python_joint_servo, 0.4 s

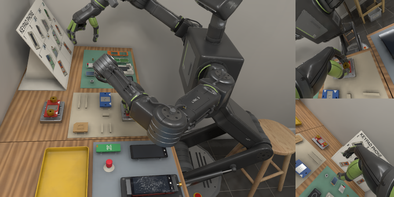R joints 115 19 -83 82 -95 82 -134, 531 -1 221, 0 0 -100, 94 35 0, 62, tips 15 8 124, 24 85 125, 7 85 125, -10 41 66, -21 39 60. L joints 97 52 -89 108 133 -101 -95, 327 200 47, -1 0 -100, 92 39 0, 17, tips 15 -30 124, 23 -62 125, 6 -62 125, -10 -43 56, -22 -42 51. Torso joints 235. Camera 374 932 656, -11 -79 -60, -99 4 12
right.servo_j([2.001, 0.329, -1.440, 1.438, -1.659, 1.428, -2.340])
right.gripper.move(0.062)
right.move_thumb(0.015, 0.008, 0.124)
right.move_index(0.024, 0.085, 0.125)
right.move_middle(0.007, 0.085, 0.125)
right.move_ring(-0.010, 0.041, 0.066)
right.move_little(-0.021, 0.039, 0.060)
left.servo_j([1.685, 0.910, -1.547, 1.885, 2.319, -1.755, -1.664])
left.gripper.move(0.017)
left.move_thumb(0.015, -0.030, 0.124)
left.move_index(0.023, -0.062, 0.125)
left.move_middle(0.006, -0.062, 0.125)
left.move_ring(-0.010, -0.043, 0.056)
left.move_little(-0.022, -0.042, 0.051)
torso.move(0.235)

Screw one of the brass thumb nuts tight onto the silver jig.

right.servo_j([1.997, 0.331, -1.442, 1.445, -1.662, 1.425, -2.335])
right.gripper.move(0.063)
right.move_middle(0.007, 0.086, 0.125)
right.move_little(-0.021, 0.039, 0.059)
left.servo_j([1.709, 0.793, -1.590, 1.881, 2.275, -1.908, -1.965])
left.gripper.move(0.002)
left.move_thumb(0.016, -0.047, 0.119)
left.move_index(0.023, -0.056, 0.123)
left.move_middle(0.006, -0.055, 0.123)
left.move_little(-0.021, -0.041, 0.051)
torso.move(0.237)
